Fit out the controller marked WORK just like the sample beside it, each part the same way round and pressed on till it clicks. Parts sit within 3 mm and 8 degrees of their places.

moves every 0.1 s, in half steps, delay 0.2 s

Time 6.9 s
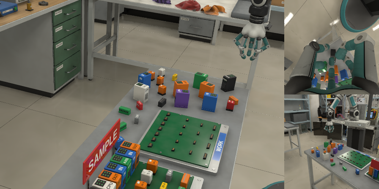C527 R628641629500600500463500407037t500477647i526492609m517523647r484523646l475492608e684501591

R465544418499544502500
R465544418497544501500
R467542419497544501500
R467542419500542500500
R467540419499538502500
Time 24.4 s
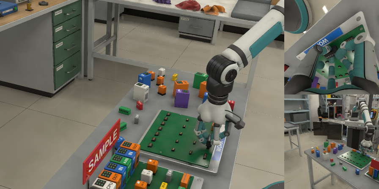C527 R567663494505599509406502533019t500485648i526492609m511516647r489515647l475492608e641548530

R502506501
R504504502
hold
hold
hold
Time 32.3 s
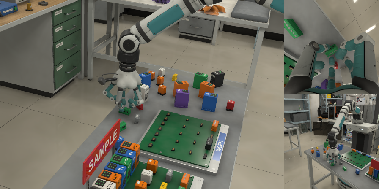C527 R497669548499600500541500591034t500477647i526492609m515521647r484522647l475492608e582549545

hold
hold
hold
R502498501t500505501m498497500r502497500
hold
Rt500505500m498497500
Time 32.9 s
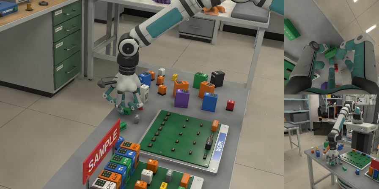C527 R497671548500600500541500591034t500478647i526492609m515521647r484522647l475492608e582551545

Rt500505499m498497500r502497500
Rm497497500r502497500
Rm497497499r502497500
Rm498497499r502497500
Rt500502499m497495498r503496499
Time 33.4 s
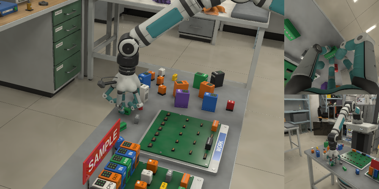C527 R497672548500600500541500591022t500485647i526492609m512517647r487518647l475492608e582551545

Rt500503499m497495498r503496499
Rt500504498m497494498r503495498
Rt500506497r503495498
Rm497495497r503495497
Rt500507496m498496498
R502496501
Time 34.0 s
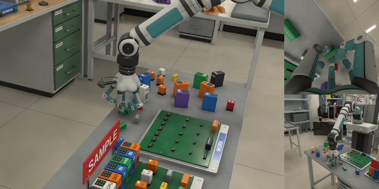C527 R497672548500600500541500591019t500485647i526492609m511515647r489515647l475492608e582551545

R504490502
R513476501500498500500
R525462497500494500500
R548452488500478500500
R574448474500462500500
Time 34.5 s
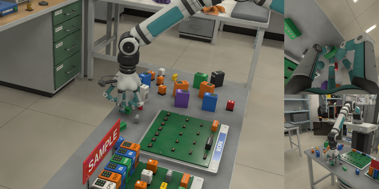C527 R498669548500600500541500591018t500485647i526492609m511515647r489515647l475492608e582549545

R589450463500454500500
R591458458498448499500
R593466454498446499500
R592472452499448497500
R593474450501448498500
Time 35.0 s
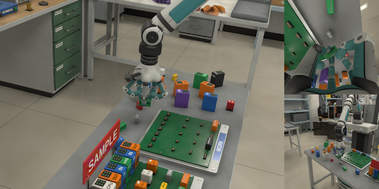C527 R517657540499600500506500600018t500485647i526492609m511515647r489515647l475492608e595527542

R591478447501446498500
R591482447499446497500
R591486449498446499500
R589492448498444499500
R589498448499442497500
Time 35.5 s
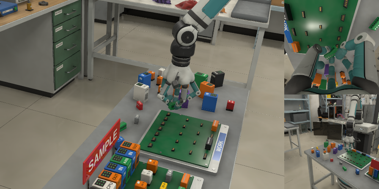C527 R542651525499600500456500590018t500485647i526492609m511515647r489515647l475492608e610512535

R586508449499440497500
R579518455499440497500
R564536466500450500500
R546552478500462500500
R525548491499478497500
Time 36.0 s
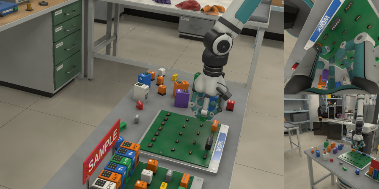C527 R566652511501600499414501551018t500485647i526492609m511515647r489515647l475492608e621506529

R511534500
R504516502
R502504501
R502498501499500502500
hold
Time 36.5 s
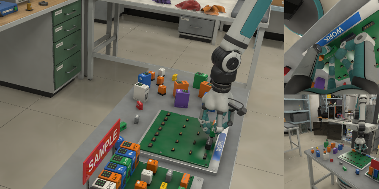C527 R572663508502600500406502535018t500485647i526492609m511515647r490515647l475492608e616510525

hold
R502502501499500502500
R502506501498502506500
R502508501
R502508501
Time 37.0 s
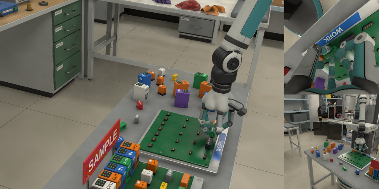C527 R572663508500600499406501534018t500485647i526492609m511515647r490515647l475492608e616510525

R502506501
R502504501
R502502501
hold
hold
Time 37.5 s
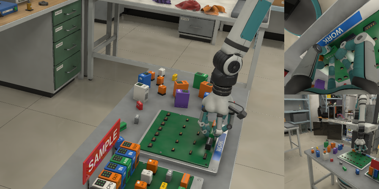C527 R572666508499600498406499535018t500485647i526492609m511515647r490515647l475492608e614511524

Rt500495499m502503500r498503500
hold
hold
Rt500494500m502503500r498503500
Rt500496501m502503500r498503500
Rm502503500r498502500
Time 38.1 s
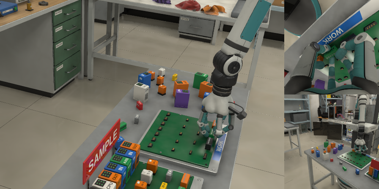C527 R572666508499600498406499535026t500480646i526492609m512518647r488518647l475492608e614511524

Rt500500501m502503500r497503500
Rm502503500r497503500
Rm502503500
Rm502502500
hold
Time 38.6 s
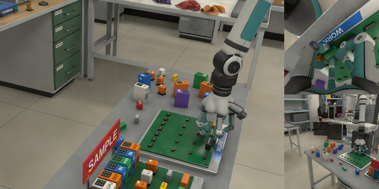C527 R572666508499600498406499535035t500477647i526492609m515522647r484522647l475492608e614511524

hold
R504482500500498500500
R504462502
R485446511499494497500
R460440524499490493500
R428448537499490493500
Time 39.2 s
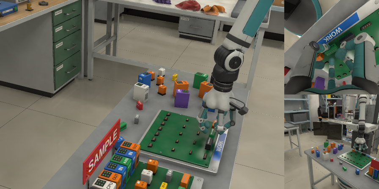C527 R572661508499600498406499534037t500477647i526492609m517523647r483523647l475492608e617509525

R405466545500490494500
R395484549500490494500
R392496550500490494500
R391506548500490496500
R393514544500492496500
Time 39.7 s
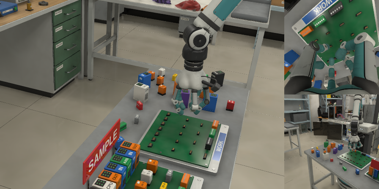C527 R548651519506600497403506524037t500477647i526492609m517523647r483523647l475492608e613510532

R394522540502492496500
R396530537501492498500
R410534529501494498500
R427532524500496500500
R453526513500498500500
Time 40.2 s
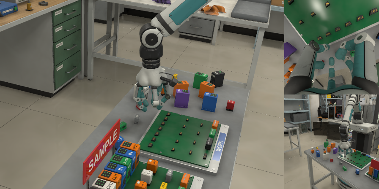C527 R518657531511599498402511516037t500477647i526492609m517523647r483523647l475492608e593529537

R475518507
R490508502
hold
R502498501
hold
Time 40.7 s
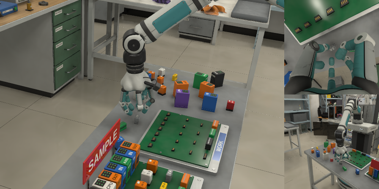C527 R509663533512599498402512515037t500477647i526492609m517523647r483523647l475492608e585543539

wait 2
Rm498497500r502497500
hold
Rm498497500
Rm498497500r502497500
Rm498497500
hold
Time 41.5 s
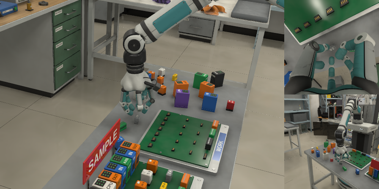C527 R509663533512599498402512515033t500477647i526492609m515520647r485520647l475492608e585543539

hold
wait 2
R504518500
R504536500
R503536499
R502526501
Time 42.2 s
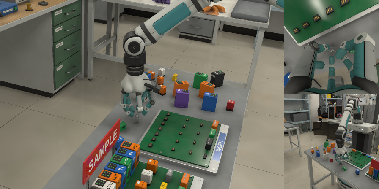C527 R509666533512599498402512515029t500477647i526492609m513518647r487518647l475492608e585543539

R504512502499498502500
hold
hold
R502498501
Rt500505501m498497500r502497500
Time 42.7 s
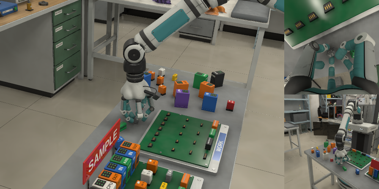C527 R509671533511599498402512514029t500477647i526492609m513518647r487518647l475492608e583547538

hold
Rt500505500m498497500r502497500
Rt500505499m498497500r502497500
Rm498497500r502497500
Rm498497500r502497500
Rm498497499r502497500
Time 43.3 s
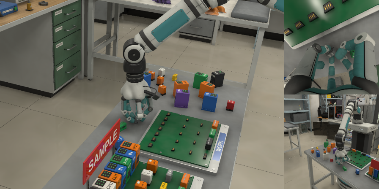C527 R509671533511599498402512514020t500484647i526492609m511515647r489515647l475492608e583547538

Rt500502499m497497499r502497499
Rm496495498r503496499
Rt500503498
Rt500504498m497495497r503496498
Rt500505498r503496497
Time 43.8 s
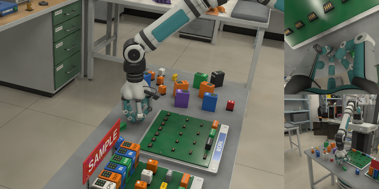C527 R509671533511599498402512514014t500485647i526492609m508512647r491512647l475492608e583547538

Rm499497498
Rt500506498r502497498
R502494501
R504490502
R512476498500502500500
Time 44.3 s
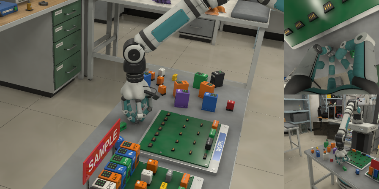C527 R509671533512599498402512514013t500485647i526492609m508512647r492512647l475492608e583547538

R526462496
R560450491500506500500
R596446488502512501500
R618458488501514503500
R628476490499516502500
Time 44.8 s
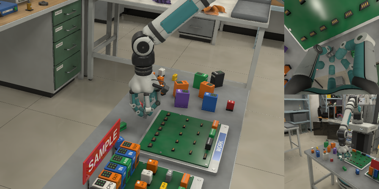C527 R518662531511599498402511518013t500486647i526492609m508512647r492512647l475492608e588537538

R629492491500516500500
R627502492502514501500
R617510490500510500500
R600514490501506498500
R568516492501504498500
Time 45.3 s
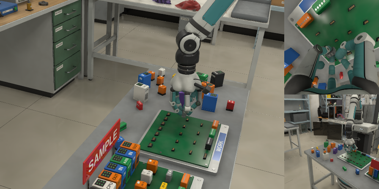C527 R553659528508600498406508532013t500486647i526492609m508512647r492512647l475492608e606515537

R537516494
R516510498
R506502500
hold
hold
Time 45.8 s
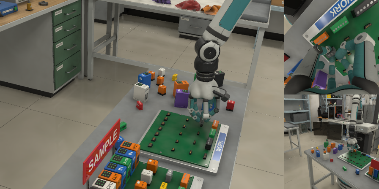C527 R566663526509600498406509534013t500486647i526492609m508512647r492512647l475492608e610512535

R502502501498502499500
R504506502
R503506503
R502506501
R502506501
R504506502
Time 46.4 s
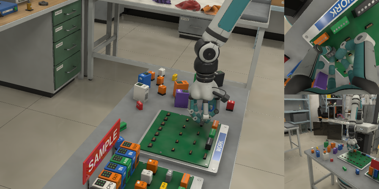C527 R566664526509600497407510535013t500486647i526492609m508512647r492512647l475492608e609513535

hold
hold
Rt500495500m502503500r498503500
hold
hold
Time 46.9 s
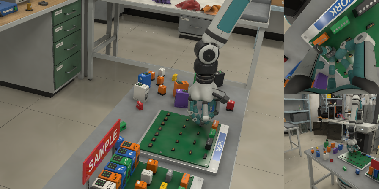C527 R566665526509600497407510535012t500486647i526492609m508512647r493512647l475492608e609513535

Rt500495499m502503500r498503500
Rt500496500m502503500r497502500
Rt500497500m502503500r497502500
Rm502503500r497502500
Rm503503500r497503500
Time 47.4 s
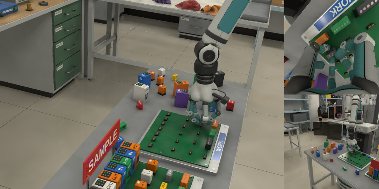C527 R566665526509600497407510535023t500479647i526492609m511516647r490516646l475492608e608513535

hold
hold
R502480505r499501500
R502458516
R503438545500502500500
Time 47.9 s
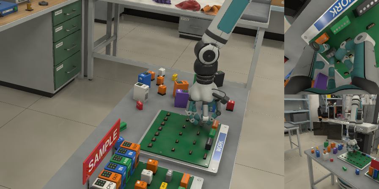C527 R566665526509600497407510535031t500477647i526492609m514519647r486519646l475492608e608513535

R505430576
R501438600501502498500
R497454616501504498500
R492472622501504498500
R489486625500504500500
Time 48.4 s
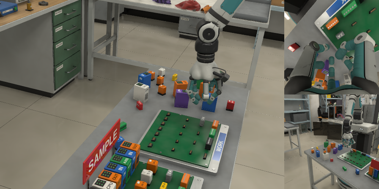C527 R566650542509599497407510536031t500477647i526492609m514520647r486519646l475492608e620505543

R486498626500506500500
R484508626501506498500
R482516625501504498500
R481522624503504499500
R477528623502504501500
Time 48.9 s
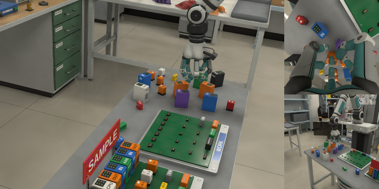C527 R563647576510599495409511540031t500477647i526492609m514520647r486519646l475492608e619507558

R475532622502506501500
R473536621502506501500
R473538617500504500500
R477538603500504500500
R482534586
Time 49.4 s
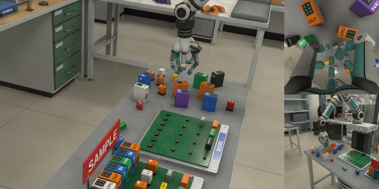C527 R556655610510599494411512545031t500477647i526492609m514520647r486520646l475492608e610520576

R486524559
R492516534
R498508514
R501502503502502501500
R501498498
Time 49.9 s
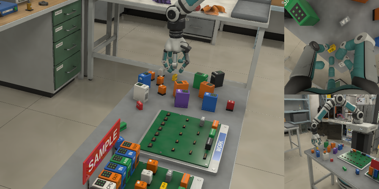C527 R551663630511599493412513546031t500477647i526492609m514520647r486520646l475492608e606533588

hold
hold
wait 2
R500500500
hold
hold
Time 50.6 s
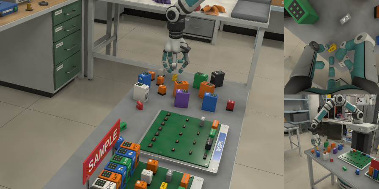C527 R551663631510599494413512547031t500477647i526492609m514520647r486520646l475492608e605534588

hold
Rt500502500
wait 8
R503518499
R503536499
R502536501
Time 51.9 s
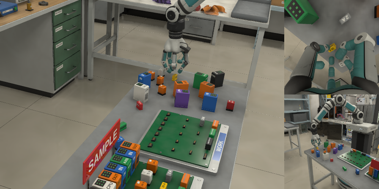C527 R551664631510599494413512547030t500479647i526492609m514520647r486520646l475492608e605534588

R502526501
R503512499
hold
hold
Rt500505500m498497500r502497500
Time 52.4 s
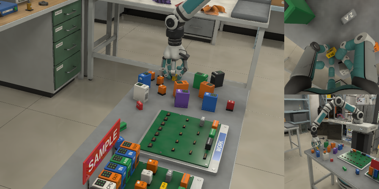C527 R551671631510599494413512547030t500479647i526492609m514520647r486520646l475492608e603539590

hold
Rt500505500r502497500
Rm498497500r502497500
Rm498497500r502497500
Rm498497500r502497500
Rm498497500r502497500
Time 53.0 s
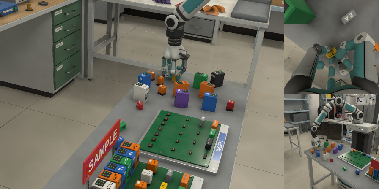C527 R551671631510599494413512547021t500485647i526492609m512517647r488516647l475492608e603539590

Rm498497500r502497500
Rt500501499m498497500r502497500
Rt500502499m498497499r502497500
Rt500503498m497496499r503497500
Rt500504498m497496498r503497499
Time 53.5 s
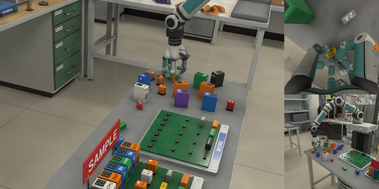C527 R551671631510599494413512547015t500485647i526492609m510513647r490513647l475492608e603539590

Rt500505498m496496498r504496497
R503496499m496495497r502497498
R501490498r501498498
R499476491m498496498r500498499
R498462478
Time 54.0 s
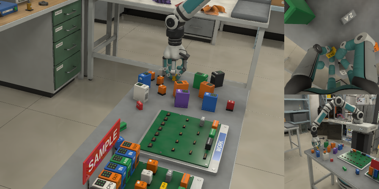C527 R551671631510599494413512547012t500486647i526492609m507512647r492512647l475492608e603538590

R496442446
R492430416500498500500
R490434394500494500500
R490444383500494500500
R492454380500496500500
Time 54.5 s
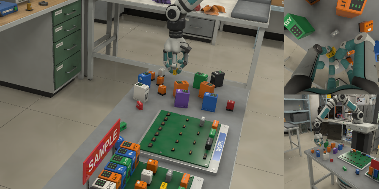C527 R549657617510599495412511546013t500486647i526492609m507512647r492513647l475492608e606528582

R495462377498496499500
R498472376498494499500
R500478374498494499500
R504484372497496501500
R508490371499496502500
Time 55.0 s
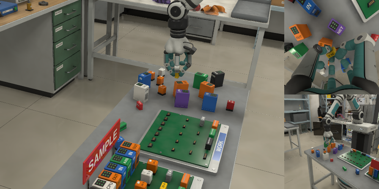C527 R547647582510599496410511541013t500486647i526492609m507512647r492513647l475492608e610515563

R512498373500494500500
R516504374497494501500
R522510375497494501500
R528518377
R535528380498496499500
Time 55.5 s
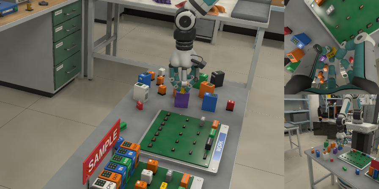C527 R549646546510599496408510537013t500486647i526492609m507512647r492513647l475492608e613510547

R538538388497494501500
R539548408
R535552432
R524546462498498499500
R513534484
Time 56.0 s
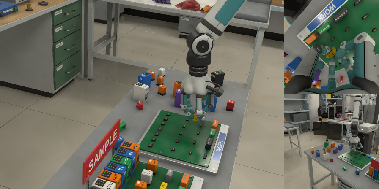C527 R559657516510599497406510533013t500486647i526492609m507512647r492513647l475492608e612511532

R506516496
hold
hold
hold
hold
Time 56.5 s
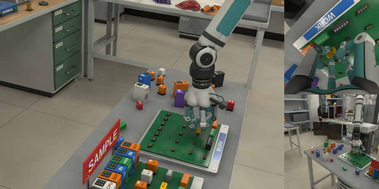C527 R561663512510599496406511532013t500486647i526492609m507512647r492513647l475492608e608515528

R501500503
hold
R503498503
hold
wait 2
R502502501500502504500
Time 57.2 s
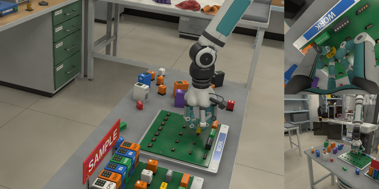C527 R561663513510599496406511532013t500486647i526492609m507512647r492513647l475492608e608515528

R502504501500504506500
R502504501
R504506502499502502500
R502506501
R502506501
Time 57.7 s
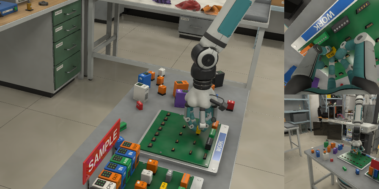C527 R561664512507600496406508534013t500486647i526492609m507512647r492513647l475492608e608515528

hold
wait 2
Rt500495500m502503500r498503500
hold
hold
Rt500495499m502503500r498503500
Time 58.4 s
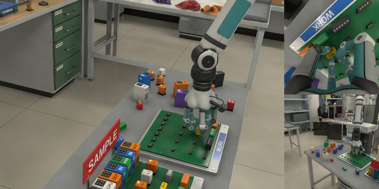C527 R561665512507600496406508534014t500485647i526492609m507512647r492513647l475492608e607516528

Rt500496500m503502500r498503500
Rm503502500r497502500
Rm503502500r497502500
Rm502503500r498502500
Rm502503500r498502500
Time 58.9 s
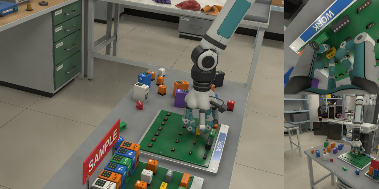C527 R561666512507600496406508534025t500478646i526492609m511516647r488517647l475492608e607516528

Rm502503500
hold
Rm501501500
R504496502
R506480502
R506460507
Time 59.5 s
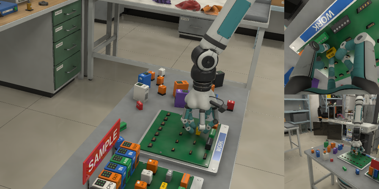C527 R561666512507600496406508534031t500477647i526492609m514520647r486519647l475492608e607516528

R501444535
R492436566500502500500
R482446594502506501500
R473462610501510503500
R468476617501514503500
